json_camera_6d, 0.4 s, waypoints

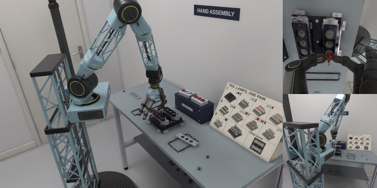R 99 112 1604, 8 89 45, -86 29 -43, 18, tips 0 -23 158, 30 111 167, 0 18 160, -30 111 167. Base. Camera 936, -10 -88 -46
{"arm": {"position": [0.099, 0.112, 1.604], "rotation": [0.508, 0.351, -0.787, -0.858, 0.289, -0.425], "gripper": 0.018, "thumb": [0.000, -0.023, 0.158], "index": [0.030, 0.111, 0.167], "middle": [0.000, 0.018, 0.160], "ring": [-0.030, 0.111, 0.167]}, "base": [0.000, 0.000, 0.000]}

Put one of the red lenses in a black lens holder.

{"arm": {"position": [0.100, 0.113, 1.604], "rotation": [0.508, 0.349, -0.787, -0.858, 0.288, -0.426], "gripper": 0.003, "thumb": [0.000, -0.021, 0.157], "index": [0.030, 0.112, 0.167], "middle": [0.000, 0.015, 0.159], "ring": [-0.030, 0.111, 0.167]}, "base": [0.000, 0.000, 0.000]}
